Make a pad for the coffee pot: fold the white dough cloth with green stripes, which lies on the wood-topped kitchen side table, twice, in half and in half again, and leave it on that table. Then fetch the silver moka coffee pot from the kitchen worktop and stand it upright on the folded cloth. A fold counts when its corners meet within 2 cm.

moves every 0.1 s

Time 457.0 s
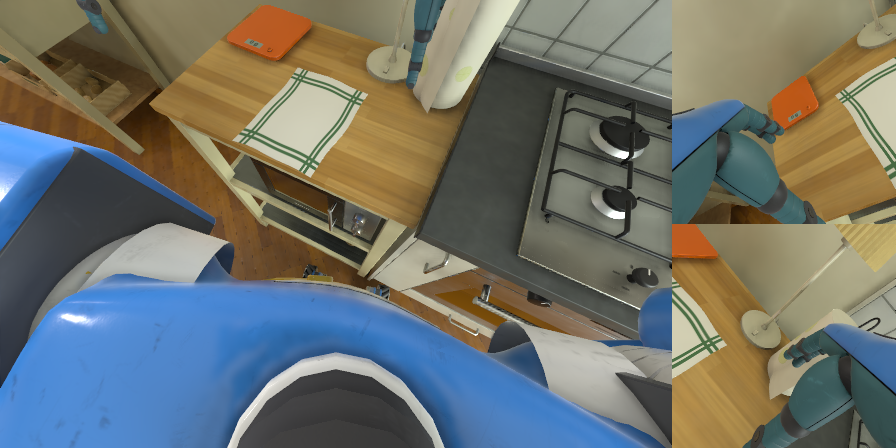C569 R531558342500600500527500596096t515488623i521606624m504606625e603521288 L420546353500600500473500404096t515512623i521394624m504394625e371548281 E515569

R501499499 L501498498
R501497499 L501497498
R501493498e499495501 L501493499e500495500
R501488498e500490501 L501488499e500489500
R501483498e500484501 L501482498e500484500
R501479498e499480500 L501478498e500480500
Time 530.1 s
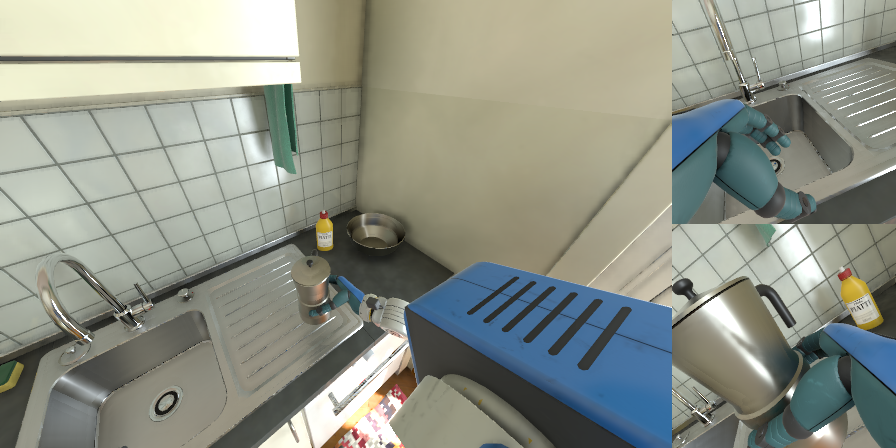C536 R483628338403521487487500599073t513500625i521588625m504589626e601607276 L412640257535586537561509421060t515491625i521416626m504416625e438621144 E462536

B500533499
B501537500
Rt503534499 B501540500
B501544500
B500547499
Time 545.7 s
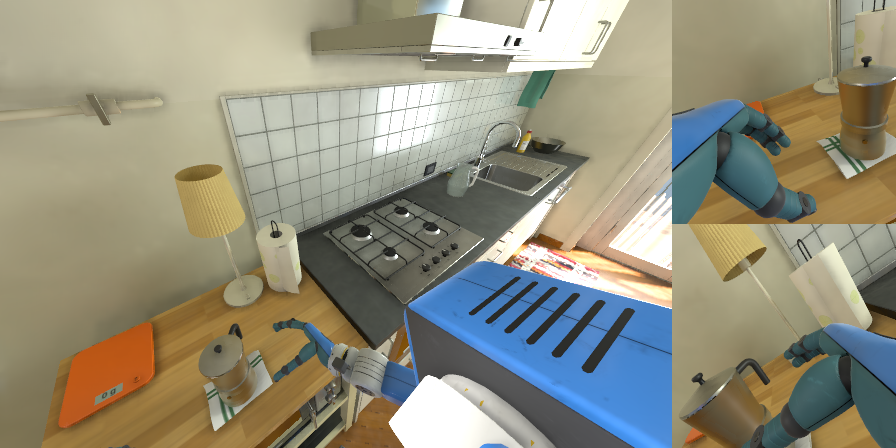C536 R464641312405521478478500597096t515488623i521605624m504606625e589621263 L413640258535586537561509421060t515491625i521416626m504416625e440621146 E462536

R506489501
hold
R500499500
hold
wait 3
R501500500
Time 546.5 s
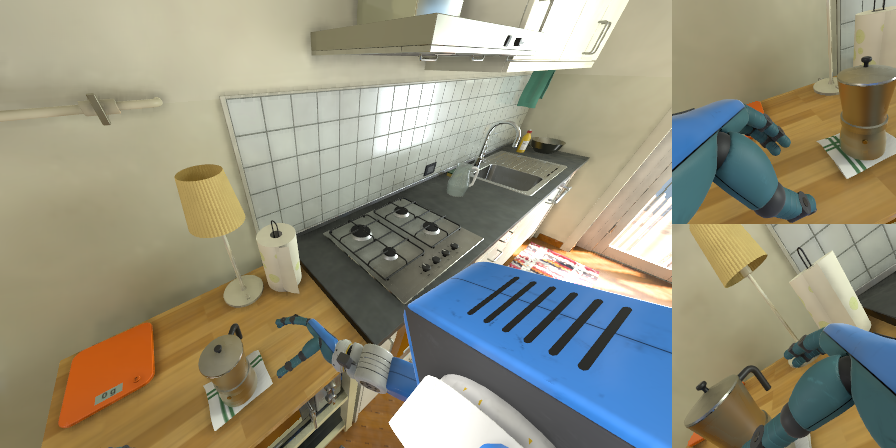C536 R466638312405521478478500597096t515488623i521605624m504606625e591620263 L413640258535586537561509421060t515491625i521416626m504416625e440621146 E462536

hold
hold
hold
hold
hold
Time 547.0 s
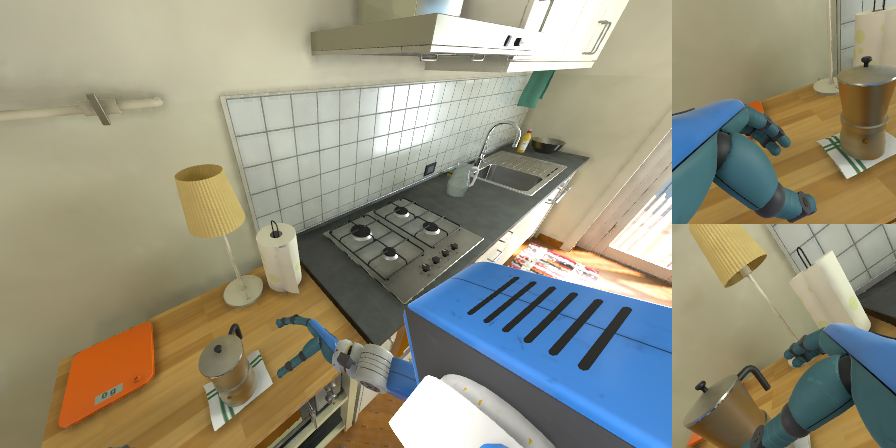C536 R466639312405521478478500597096t515488623i521605624m504606625e591620263 L413640258535586537561509421060t515491625i521416626m504416625e440621146 E462536

hold
hold
hold
hold
hold
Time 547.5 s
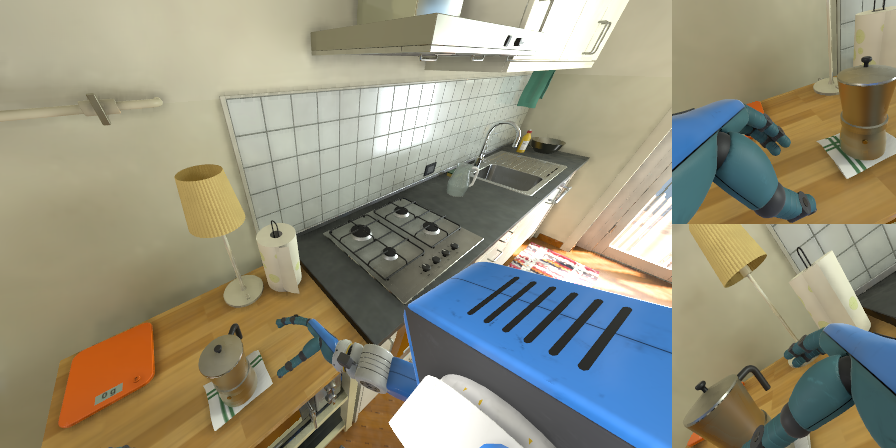C536 R466639312405521478478500597096t515488623i521605624m504606625e591620263 L413640258535586537561509421060t515491625i521416626m504416625e440621146 E462536

done
